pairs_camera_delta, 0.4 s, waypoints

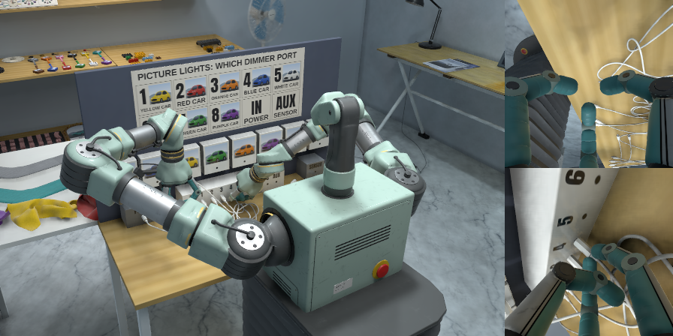R -57 94 1713, -47 47 75, 22 88 -42, 18, tips 0 28 101, 9 7 148, -9 7 148. L -207 106 1372, -1 88 47, -65 -36 67, 28, tips 0 22 132, 19 -11 133, -19 -11 132. Base. Camera 924, 0 -88 -47

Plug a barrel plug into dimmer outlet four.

R: position x=-2 y=-2 z=+4 rotation rx=+0.2 ry=+0.0 rz=+0.2 grip=-15 thumb thumb_x=+0 thumb_y=+0 thumb_z=+1 index index_x=-10 index_y=-6 index_z=-6 middle middle_x=+13 middle_y=-6 middle_z=-7 | L: position x=+0 y=+0 z=+0 grip=+1 thumb thumb_x=+0 thumb_y=+0 thumb_z=+0 index index_x=+0 index_y=+1 index_z=+0 middle middle_x=+0 middle_y=+0 middle_z=+0 | base forward=+0 left=+0 turn_left=+0.0
